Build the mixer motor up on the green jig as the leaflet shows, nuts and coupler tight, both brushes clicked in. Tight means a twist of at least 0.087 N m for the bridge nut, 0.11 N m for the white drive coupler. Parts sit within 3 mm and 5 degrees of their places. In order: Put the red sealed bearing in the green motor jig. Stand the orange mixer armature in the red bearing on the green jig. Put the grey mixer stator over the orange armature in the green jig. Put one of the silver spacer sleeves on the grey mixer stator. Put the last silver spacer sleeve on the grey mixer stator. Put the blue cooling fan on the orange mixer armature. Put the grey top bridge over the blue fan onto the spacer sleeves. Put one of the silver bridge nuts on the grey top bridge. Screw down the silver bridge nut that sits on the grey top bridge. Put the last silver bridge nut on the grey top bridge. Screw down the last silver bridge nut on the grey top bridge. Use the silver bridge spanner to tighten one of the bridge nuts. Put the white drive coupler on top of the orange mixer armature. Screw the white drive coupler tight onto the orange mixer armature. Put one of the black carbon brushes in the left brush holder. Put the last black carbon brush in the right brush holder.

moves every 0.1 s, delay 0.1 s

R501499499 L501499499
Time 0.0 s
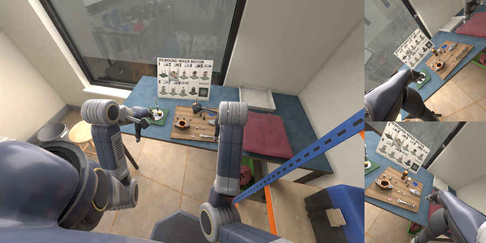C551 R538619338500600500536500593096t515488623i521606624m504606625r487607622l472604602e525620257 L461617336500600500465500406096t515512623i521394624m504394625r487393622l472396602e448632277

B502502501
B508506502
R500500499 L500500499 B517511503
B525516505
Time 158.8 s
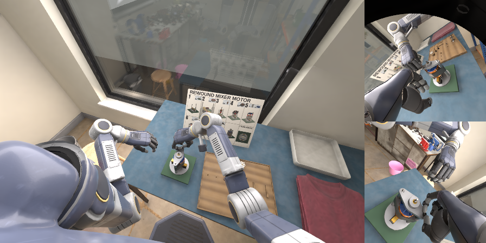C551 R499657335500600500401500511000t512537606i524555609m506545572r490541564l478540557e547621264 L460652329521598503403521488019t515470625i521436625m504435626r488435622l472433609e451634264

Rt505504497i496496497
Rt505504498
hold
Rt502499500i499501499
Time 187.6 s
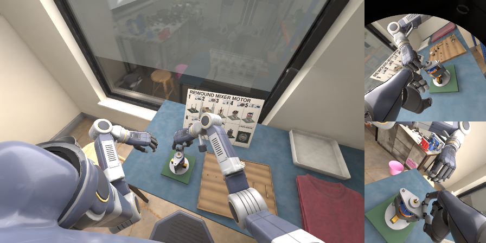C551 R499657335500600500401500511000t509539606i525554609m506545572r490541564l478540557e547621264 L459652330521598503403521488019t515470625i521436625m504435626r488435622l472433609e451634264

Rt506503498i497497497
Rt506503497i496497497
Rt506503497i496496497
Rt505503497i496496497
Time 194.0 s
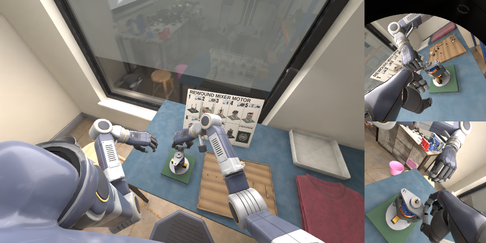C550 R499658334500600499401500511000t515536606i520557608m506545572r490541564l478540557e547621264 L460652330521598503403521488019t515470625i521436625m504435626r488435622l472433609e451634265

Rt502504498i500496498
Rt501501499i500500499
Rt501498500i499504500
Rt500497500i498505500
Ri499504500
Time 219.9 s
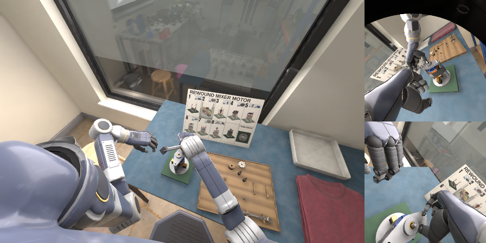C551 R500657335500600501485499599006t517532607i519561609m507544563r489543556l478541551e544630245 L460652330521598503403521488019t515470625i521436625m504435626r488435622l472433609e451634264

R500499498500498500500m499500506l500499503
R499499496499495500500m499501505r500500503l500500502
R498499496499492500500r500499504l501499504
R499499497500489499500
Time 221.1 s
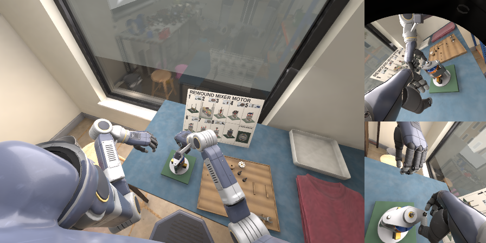C551 R499657334500600500438500578007t517531607i518563608m506543574r490540566l479539559e547629248 L459652330521598503403521488019t515470625i521436625m504435626r488435622l472433609e451634264

R501499499500483500500
R501499499500482500500
R500499499500482501500
R500500499500483501500
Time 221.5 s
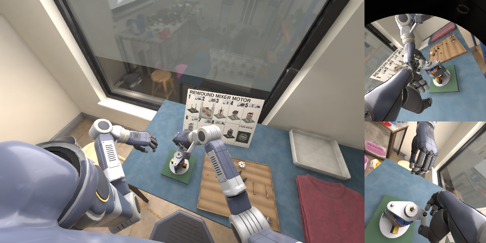C551 R499657334501600500419501559007t517531607i518563608m506543574r490540566l479539559e548628253 L459652330521598503403521488019t515470625i521436625m504435626r488435622l472433609e451634264

R500499499500483500500
R501499499500483500500
R501499499500483500500
R500499499500482500500
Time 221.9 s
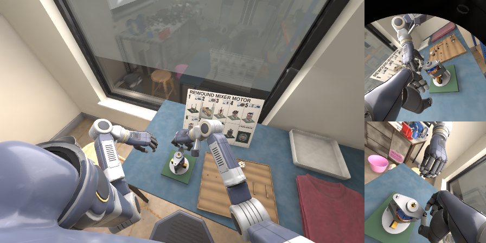C551 R499657334500600500406500535007t517531607i518563608m506543574r490540566l479539559e549625258 L459652329521598503403521488019t515470625i521436625m504435626r488435622l472433609e451634264

R500499499500482500500
R500500499500483500500
R500500498500483500500
R500499498500483500500
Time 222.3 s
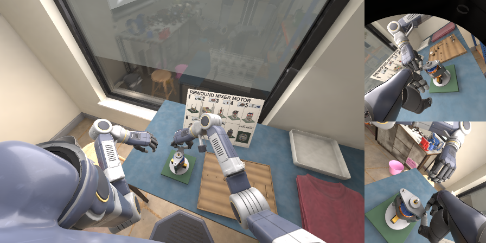C551 R499657334500600500400500508007t517531607i518563608m506543574r490540566l479539559e549621265 L459652329521598503403521488019t515470625i521436625m504435626r488435622l472433609e451634264

R500499499500483500500
R501499499500483500500
R501499499500484500500
R500499499500485500500
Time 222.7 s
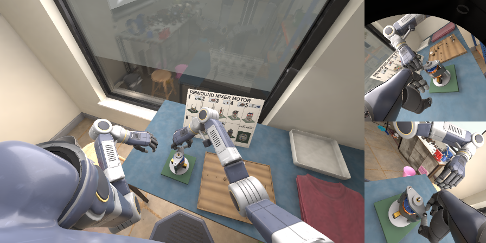C551 R499657334500600500402500481007t517531607i518563608m506543574r490540566l479539559e548616272 L459652329521598503403521488019t515470625i521436625m504435626r488435622l472433609e451634264

R500499499500486500500
R500500498500488500500
R500500498500490500500
R501499499500492500500
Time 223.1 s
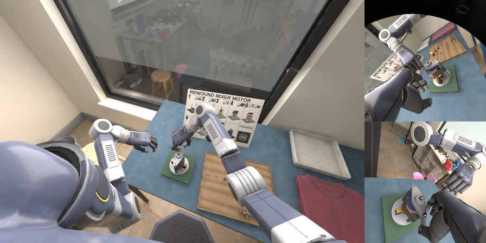C551 R499657334500600500408500461007t517531607i518563608m506543574r490540566l479539559e547610277 L459652329521598503403521488019t515470625i521436625m504435626r488435622l472433609e451634264

R501498499500495500500
R500499498500497500500
R500499499500498500500
hold
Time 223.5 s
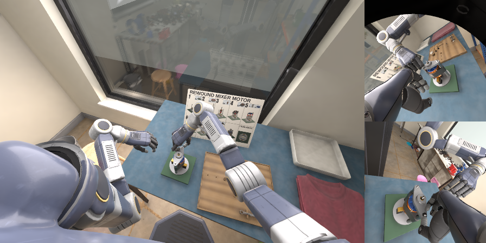C551 R499657334500600500412500453007t517531607i518563608m506543574r490540566l479539559e546608279 L460652329521598503403521488019t515470625i521436625m504435626r488435622l472433609e451634264

hold
R501500498
hold
R501501498
hold
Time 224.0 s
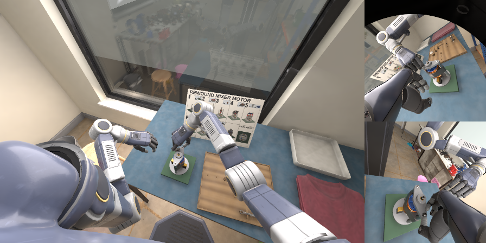C551 R499657334501600500412500452007t517531607i518563608m506543574r490540566l479539559e545607279 L460652329521598503403521488019t515470625i521436625m504435626r488435622l472433609e451634264

R501501499
R501501499
R501501499
hold
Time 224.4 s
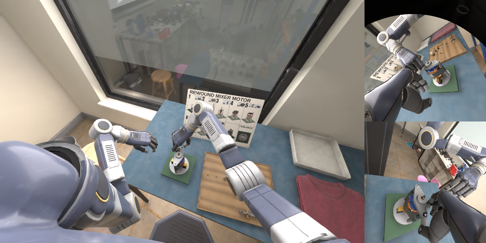C551 R499658335500600500412500452007t517531607i518563608m506543574r490540567l478539560e545607279 L460652329521598503403521488019t515470625i521436625m504435626r488435622l472433609e451634264

R501499498m500500501
hold
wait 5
Rt500505500i500495500
hold
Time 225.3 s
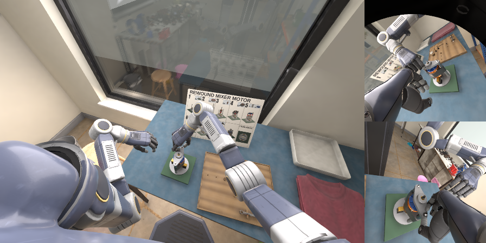C551 R499658334501600500412500452007t517531607i518563608m506543574r490540566l479539560e545607279 L460652329521598503403521488019t515470625i521436625m504435626r488435622l472433609e451634264

Ri500495500
Ri501495500
Rt500497500i500499500
Rt501501498i501496498m500500499r500500499l500500499
Rt501503497i501495497m500500497r500500497l500500498
Rt501505497i501494497
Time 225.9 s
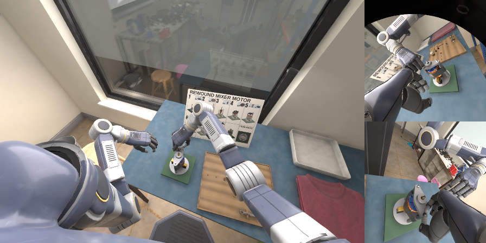C551 R499658334500600500412500452000t518535606i519557608m506543574r490540566l479539559e546607279 L460652329521598503403521488019t515470625i521436625m504435626r488435622l472433609e451634264

Rt500505498i501493497m500500497r500500497l500500498
Rt500506498m500500497r500501498l500501498
Rt500506497i501492496r500501498
Rt501507496i502492495m500500498r500501498l500501498
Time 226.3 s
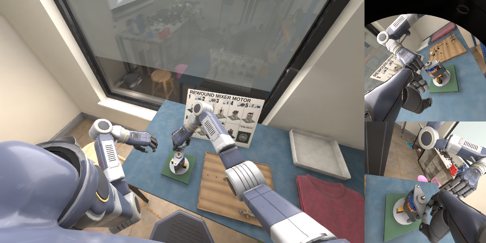C551 R499658334501600500412500452000t518536606i518556608m506543570r490540562l479540556e546607279 L460652329521598503403521488019t515470625i521436625m504435626r488435622l472433609e451634264

Rt501508496i502491495m500500498r500501498
R501500499500503501500i502490494
R501500499500508501500t501509496m500501498r500500499l500500499
R501500499500512500500
R501500499500513500500t501510495i502489493r500500499l500500499
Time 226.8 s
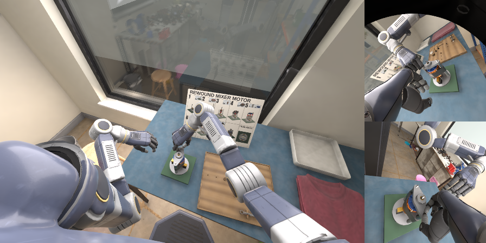C551 R499658334500600500410500457000t517536606i518556608m506544567r490542560l479540555e546609278 L460652329521598503403521488019t515470625i521436625m504435626r488435622l472433609e451634264

R502500499500513500500
R502500499500513500500t502511494i502487493m500500499r500501498l500501499
R502499499501513500500t503512494i503487492l500501499
R502499498500513500500
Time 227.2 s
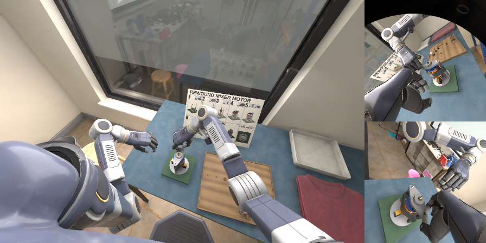C551 R499658335500600500403500476000t517536606i519556608m506544567r490542559l479540554e548614273 L460652329521598503403521488019t515470625i521436625m504435626r488435622l472433609e451634264

R502500498500513500500t502513492i501486490m500500498r500500499l500500499
R502500499500513500500
R503500499500513500500t504514491i503484489l500500499
R503500499500513500500
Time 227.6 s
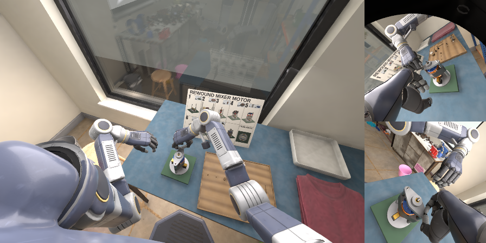C551 R499658334500600500400500496000t515537606i518556609m506544565r490542558l479541553e549618268 L460652329521598503403521488019t515470625i521436625m504435626r488435622l472433609e451634264

R503500499500513500500t505515491m500500499r500501499l500501499
R503500499500513500500
R502500499500512500500
R502500499500508500500
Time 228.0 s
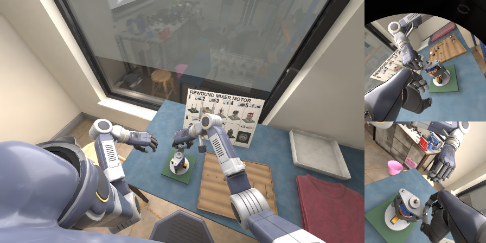C551 R499658334500600499401500516000t515537606i520556609m506544564r490543557l478542552e549622263 L460652329521598503403521488019t515470625i521436625m504435626r488435622l472433609e451634264

R502500499500505500500
R502500499500505500500
R502500499500505500500t507515490i502483488m500501499r499500499
R502500499501505500500
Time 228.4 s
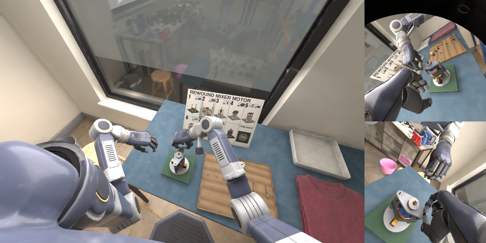C551 R499658334499600499403500525000t514537606i520556609m506544563r490543557l478542551e549623261 L460652329521598503403521488019t515470625i521436625m504435626r488435622l472433609e451634264

R502500499501505500500
R503500500500504500500
R503500500500504500500
R503500500500505500500
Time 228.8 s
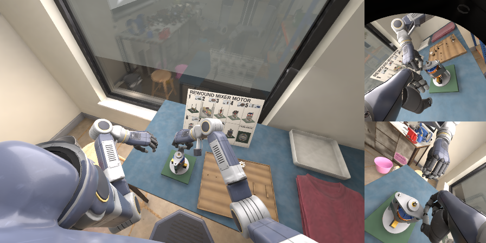C551 R499658334499600500405499531000t515536606i519556609m506545562r489543556l478542551e549624259 L460652330521598503403521488019t515470625i521436625m504435626r488435622l472433609e451634264

R503500500500505500500
R503500500500505500500
R503500500500507500500t508516490
R503500500500511500500
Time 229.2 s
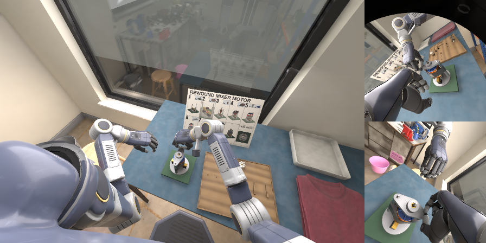C551 R499658334499600499407499538000t515536606i519556609m506545562r489543556l478542551e549625258 L460652330521598503403521488019t515470625i521436625m504435626r488435622l472433609e451634264

R503501500500513500500
R503501500500513500500
R504501501500514499500
R506500501500514499500t498509495i503485490
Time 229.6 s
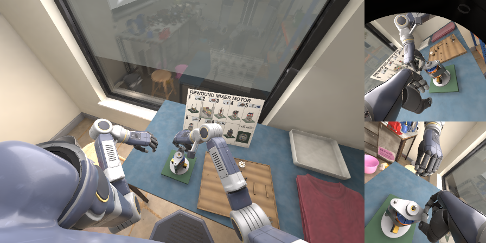C551 R499658334498600499415499553000t521543603i519554608m506545562r489543556l478542551e549627254 L460652330521598503403521488019t515470625i521436625m504435626r488435622l472433609e451634264

R506499501501513500500
R502500499500497500500
Rt499510494i503485490
Ri503485491
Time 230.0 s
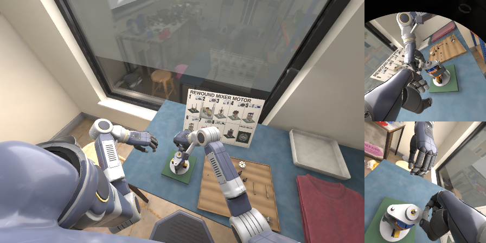C551 R499658334499600499421500562000t520543604i519553607m506545562r489543556l478542551e549628252 L460652330521598503403521488019t515470625i521436625m504435626r488435622l472433609e452634264

hold
Rt500511493
R501499499i503485490
Rt500512493
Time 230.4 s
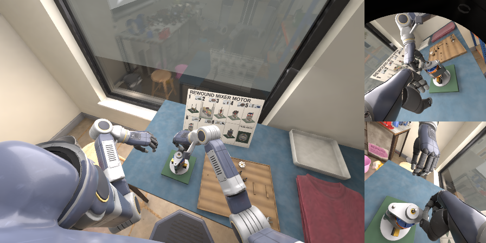C551 R498658334499600499420500560000t520543604i519552607m506545562r489543556l478542551e549628252 L460652330521598503403521488019t515470625i521436625m504435626r488435622l472433609e452634264

Ri503485490
hold
R501499499
hold
Rt500513492
Ri503485490
hold
Ri503485489
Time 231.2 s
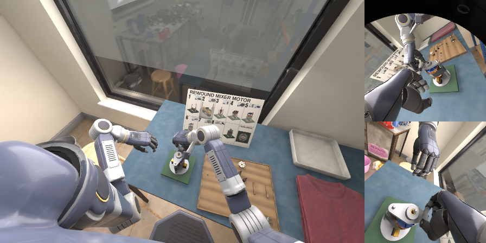C551 R498658334499600499420500560000t520542605i519551608m506545562r489543556l478542551e548628252 L460652330521598503403521488019t515470625i521436625m504435626r488435622l472433609e451634264

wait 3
Rt500511493i503487491m500499501r500500501
Rt499502498i501497496m500499505r500500503l501498503
Rt498492501i499508499m500498510r501498507l501498506
Rt498489503i499511500m500499507r501498508l501498507
Rm500500503l500499505
Rt498492502i499505501m500500502r500499504l500499503
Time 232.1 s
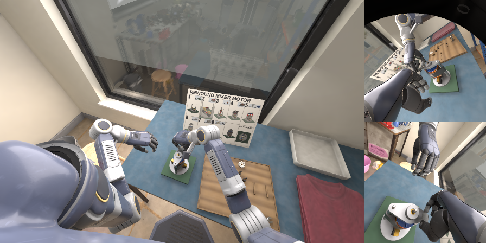C551 R498658334499600499420500559000t519537605i519557607m506543570r490541562l479540557e548628253 L460652330521598503403521488019t515470625i521436625m504435626r488435622l472433609e451634264

Rt499498499
Rm500500504
R502498499500499500500
R507497502500496500500
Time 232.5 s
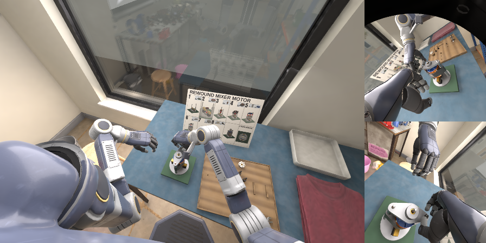C551 R498658334499600499420500560007t517531607i518562608m506543573r490540566l479539559e548628252 L459652329521598503403521488019t515470625i521436625m504435626r488435622l472433609e451634264

R508498502500492501500
R504499500500488501500
R501499499501485500500
R499499499501483500500
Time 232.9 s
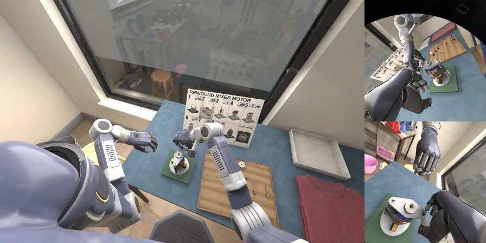C551 R500657335499600499413500550006t517531606i518562608m506543574r490540566l479539559e549626255 L459652330521598503403521488019t515470625i521436625m504435626r488435622l472433609e451634264

R499499498500483500500
R501499499500482500500
R501500499500482500500
R501500499500482500500
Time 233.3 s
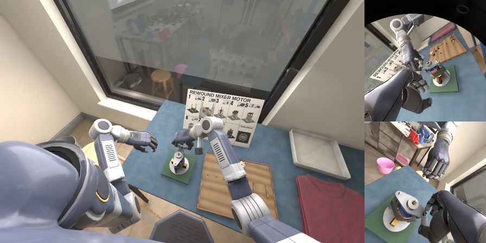C551 R500657335499600499403500525006t517531606i518562608m506543574r490540566l479539559e550623261 L459652329521598503403521488019t515470625i521436625m504435626r488435622l472433609e451634264

R500499498500482500500
R500499498501482500500
R500499499501482500500
R500499499500482500500
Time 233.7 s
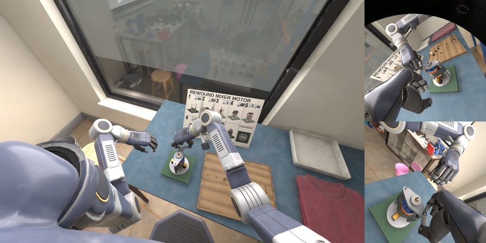C551 R500657335500600500400500497006t517531606i518562608m506543574r490540566l479539559e549619268 L459652329521598503403521488019t515470625i521436625m504435626r488435622l472433609e451634264

R500499499500483500500
R500499499500484500500
R501499499500486500500
R501499498500488500500
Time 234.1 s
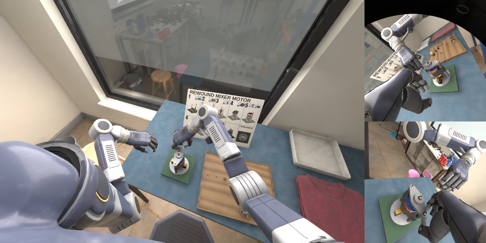C551 R500657335500600500404500470006t517531606i518562608m506543574r490540566l479539559e548612275 L459652329521598503403521488019t515470625i521436625m504435626r488435622l472433609e451634264

R501499498500490500500
R500499499500492500500
R500499499501494500500
R500500498501496500500
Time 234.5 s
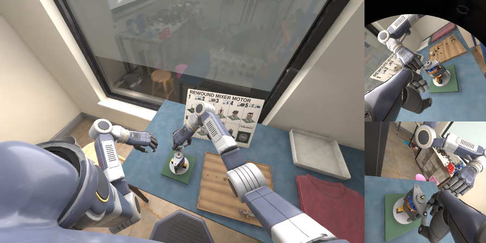C551 R500657335500600500410500455007t517531606i518562608m506543574r490540566l479539559e546608279 L459652329521598503403521488019t515470625i521436625m504435626r488435622l472433609e451634264

R501500498500498500500
R501499499500499500500
hold
hold
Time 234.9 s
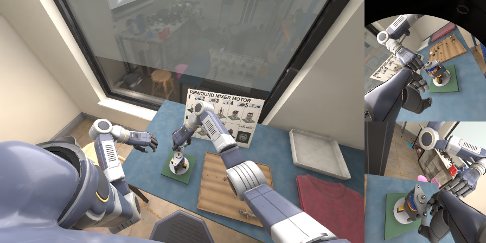C551 R500657335500600500413500452007t517531606i518562608m506543574r490540566l479539559e546607280 L460652329521598503403521488019t515470625i521436625m504435626r488435622l472433609e451634264

hold
R500500498
R498501497499500500500
R498501497
R499501498
